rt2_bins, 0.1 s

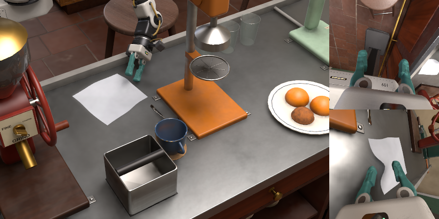R 274 -501 895, -65 -54 -53, -58 -10 81, 35. L 336 -63 1101, 0 0 -100, 0 -100 0, 72. Camera -280 -1599 1905, 38 62 -69, 85 -52 0

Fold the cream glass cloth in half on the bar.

0 123 126 128 128 128 128 130 128 128 128 128 128 128 0
